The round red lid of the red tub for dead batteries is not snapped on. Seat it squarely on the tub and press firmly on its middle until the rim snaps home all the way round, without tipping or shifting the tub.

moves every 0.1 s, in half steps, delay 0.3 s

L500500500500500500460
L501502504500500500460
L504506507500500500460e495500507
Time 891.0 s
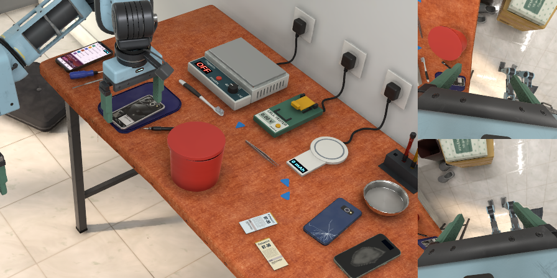C542 R408742459500600500420500440110e345713422 L475738526500600500420500440110e450705595

L508514515500500500460e491500514
L511522525500500500460e488506519
L516532536500500500460e483510529
L520538544500500500460e476504533
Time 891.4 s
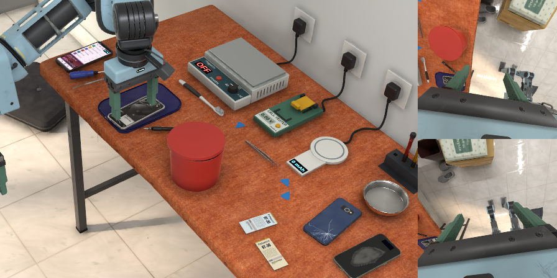C542 R408742459500600500420500440110e345713422 L476739527500600500420500440069e449706596

L523542552500500500467e475510535
L524546557e480524537
L526550560
L528552564
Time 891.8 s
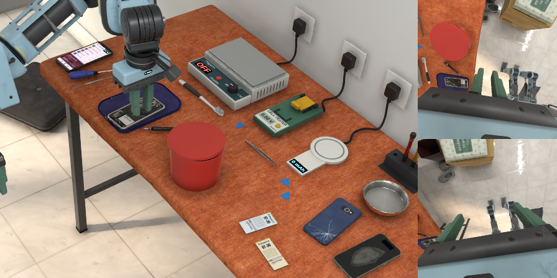C542 R408742459500600500420500440110e345713422 L479746535499600500420499440011e446707602

L528552564
L529552563
L528554561
L526554560
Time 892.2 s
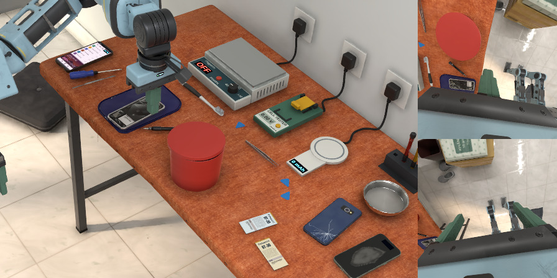C542 R408742459500600500420500440110e345713422 L485757549499600500420499440000e441712610

L525550555
L524546551
L522540545
L518534538
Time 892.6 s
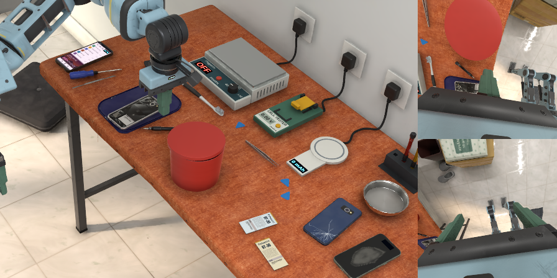C542 R408742459500600500420500440110e345713422 L491769562499600500420499440000e436714615

L513524526
L510514518
L505506509
L503504503
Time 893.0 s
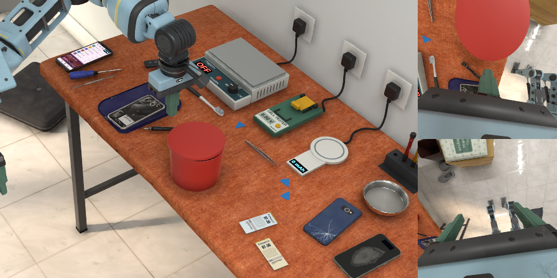C542 R408742459500600500420500440110e345713422 L495777571499600500420499440000e434715616

hold
L500500500
hold
L500500500
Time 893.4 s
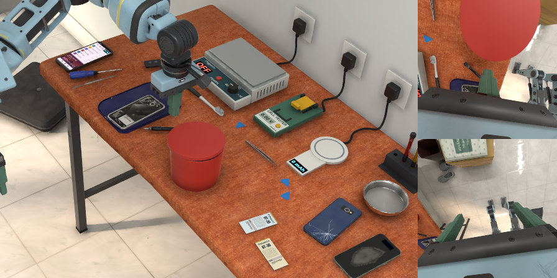C542 R408742459500600500420500440110e345713422 L497779573499600500420500440000e434715617

L503504500500502500500
L506510500500506500500
L508514500500508500500
L510518499500510500500
L513520499500510500500
L511520501500510500500
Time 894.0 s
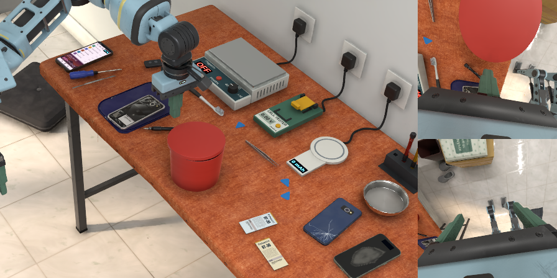C542 R408742459500600500420500440110e345713422 L497780573499600500418500442000e434716616

L508518500500510500500
L507514499500508500500
L504510499500506500500
L504506499
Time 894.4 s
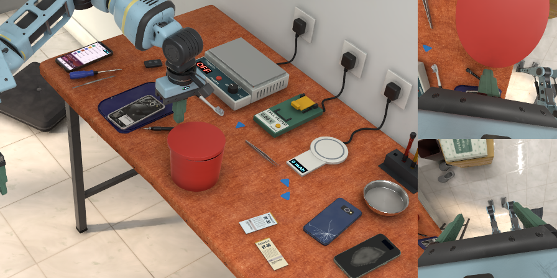C542 R408742459500600500420500440110e345713422 L500784573499600500414499448000e436718616

L503502497
hold
L500500497
L502500496
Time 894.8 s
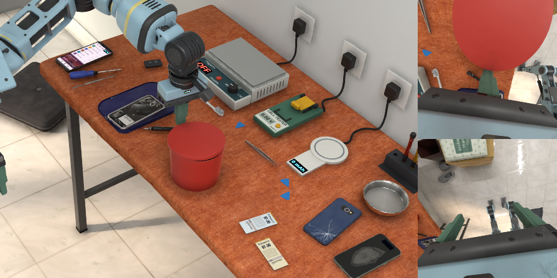C542 R408742459500600500420500440110e345713422 L501786572499600500413499452000e438719615

L502500496
L502500496
L502500496
L502500496
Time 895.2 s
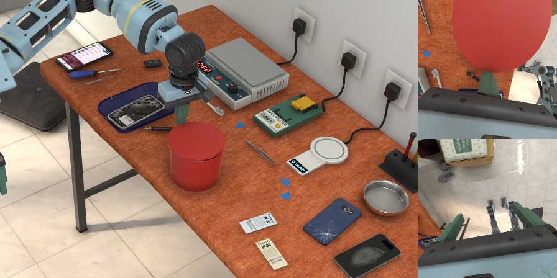C542 R408742459500600500420500440110e345713422 L501786572499600500413499451000e438719615

L502500496
L503500497
L504500496
hold
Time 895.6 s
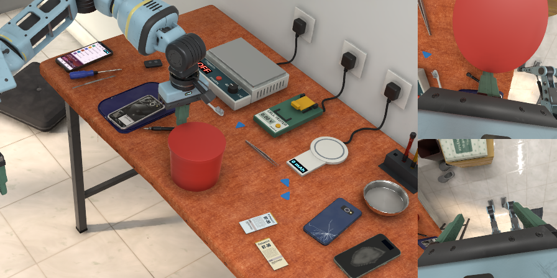C542 R408742459500600500420500440110e345713422 L501786571499600500413499451000e439719614

hold
hold
L499496501
L498492504
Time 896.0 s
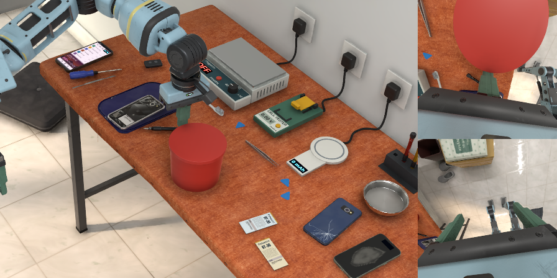C542 R408742459500600500420500440110e345713422 L502786570499600500413499451000e440720614

L498486504
L499480501
L500474500
L501468499
L505470490
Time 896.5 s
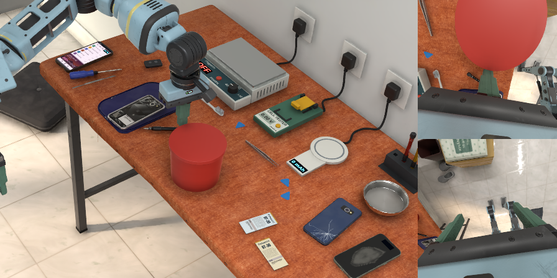C542 R408742459500600500420500440110e345713422 L502785571499600500413499451000e439719614

L510476481
L516488470
L519496464
L522500459
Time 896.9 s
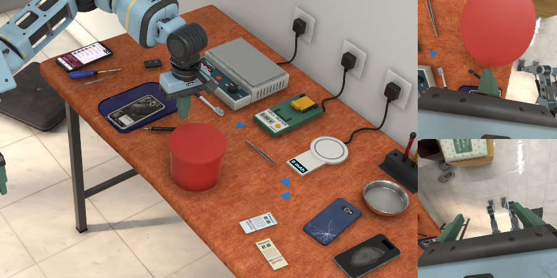C542 R407742459500600500420500440110e345713422 L502778570499600500413500451000e439718614

L525500456
L524504457
L520506463
L516510473
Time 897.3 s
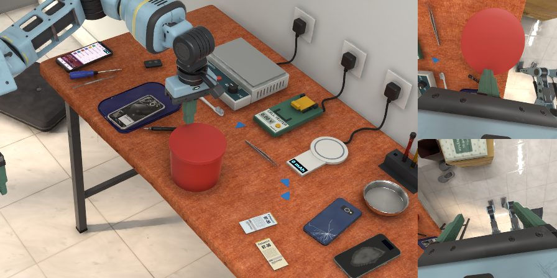C542 R408742459500600500420500440110e345713422 L506776563499600500413499451000e445722610

L513514478
L506514486
L503510492
L502508496
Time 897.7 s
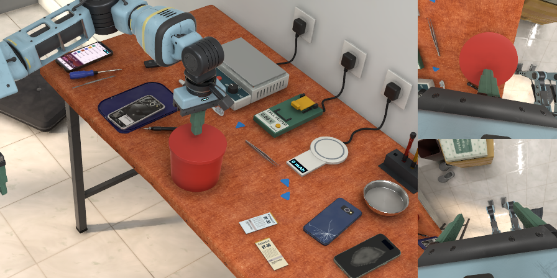C542 R408742459500600500420500440110e345713422 L510778555499600500413499451000e452728605

L501508499
L500506500
hold
hold
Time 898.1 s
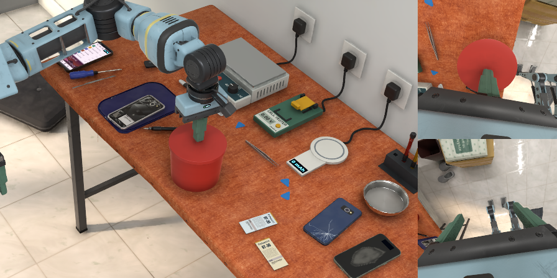C542 R408742459500600500420500440110e345713422 L512780552499600500413499451000e454730603

L500502500
L500506500
L500508500
L500506500
L500506500
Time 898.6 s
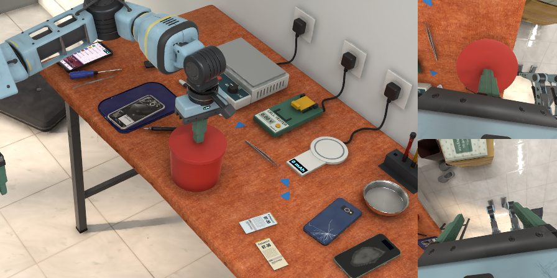C542 R408742459500600500420500440110e345713422 L512781552499600500413499451000e454730603

L500506500
L500506500
L501508501
L501510501
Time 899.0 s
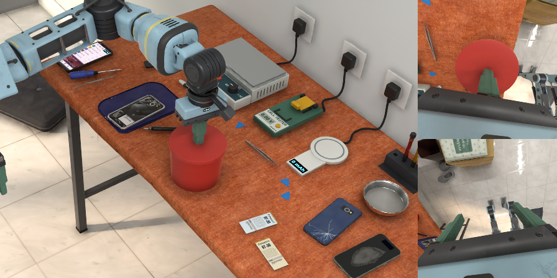C542 R408742459500600500420500440110e345713422 L512783552499600500413499451000e454730603

L501512501
L500514500
L500516500
L500518500
L500520500
L501522501
L501524501
L501524501
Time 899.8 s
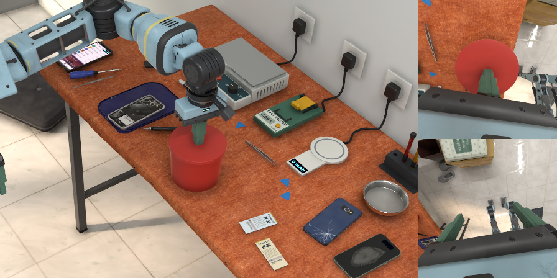C542 R407742459500600500420500440110e345713422 L512783552500600500413500451000e454730604

L501526501
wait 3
L501528501
L501532501
L501534501
L501536501
L501540501
L503542500
L503544500
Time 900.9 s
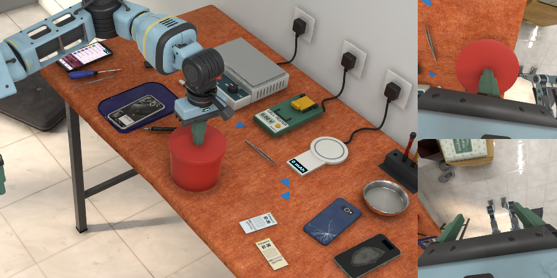C542 R407742459500600500420500440110e345713422 L512783553501600499413500451000e453730604

L503546500
L501548501
L501550501
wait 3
L500546500
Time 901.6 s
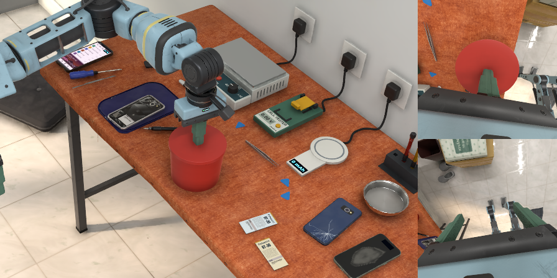C542 R407742459500600500420500440110e345713422 L512783553501600499413501451000e453730604

L500540500
L501532501
L501522501
L501512501
L500500500
L500486500
L499472501
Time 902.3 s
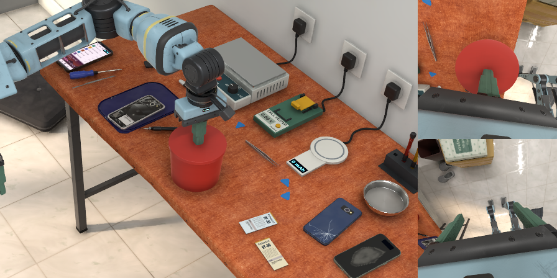C542 R407742459500600500420500440110e345713422 L512783553500600500413500451000e454730604

L499466501e500504500
L500470500e503506497
L501482499e503504497
Le501500499
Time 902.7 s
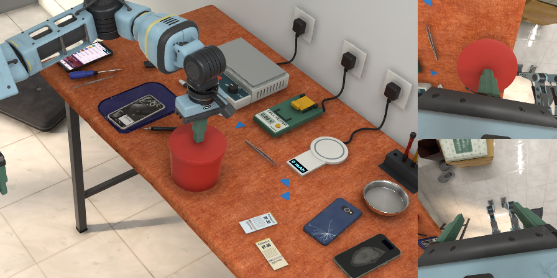C542 R408742459500600500420500440110e345713422 L511780553499600500413499451000e454730604

hold
hold
L497494497500500500540
L492486494500500500540
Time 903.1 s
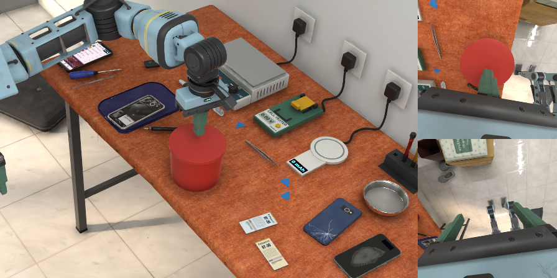C542 R408742459500600500420500440110e345713422 L511776553499600500413499451000e454730603

L484476491500500500540
L478466487500500500540
L471456486500500500540
L467450481500500500540
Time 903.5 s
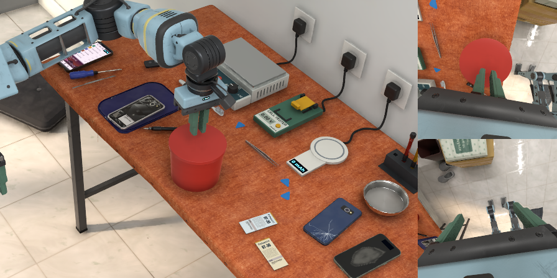C542 R408742459500600500420500440110e345713422 L510774552499600500413499451019e454730603

L466446480500500500540e499480496
L464446478500500500540e492458497
L464444481e486444496
L467446481e482438495
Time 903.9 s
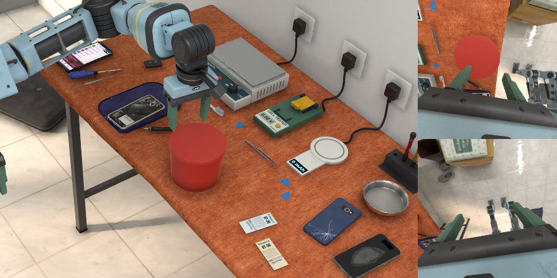C542 R408742459500600500420500440110e345713422 L504764548500600500413500452077e454729603

L473454481e479436492
L477462483e479442492
L485472489e483458493
L490482495e488472495
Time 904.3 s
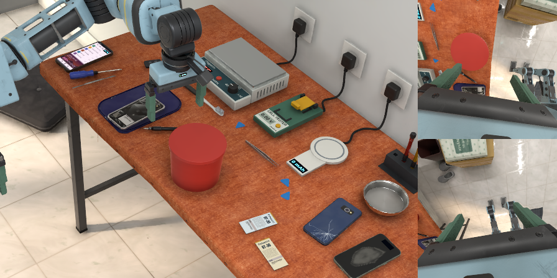C542 R408742459500600500420500440110e345713422 L497752544500600501413500451110e451718603

L496492498e493486498
hold
hold
hold
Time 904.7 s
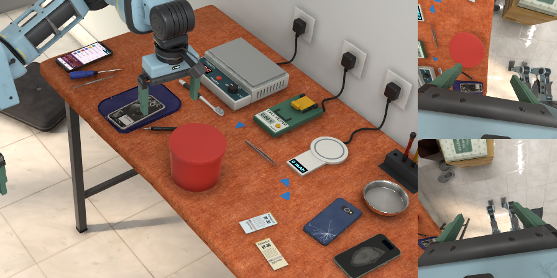C542 R408742459500600500420500440110e345713422 L493746542500600500413500451110e447708601

hold
hold
hold
hold
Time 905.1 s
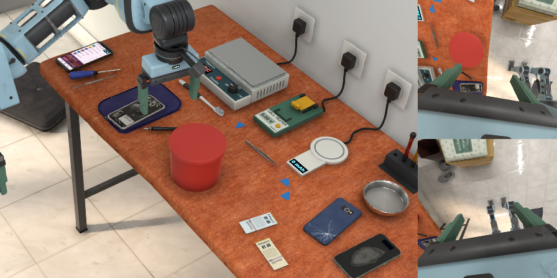C542 R408742459500600500420500440110e345713422 L493746542500600500413500451110e447708601

hold
hold
hold
hold
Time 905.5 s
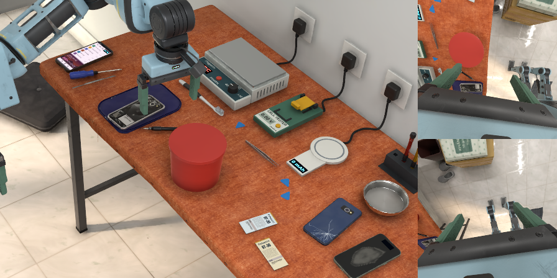C542 R408742459500600500420500440110e345713422 L493746542500600500413500451110e447708601

done
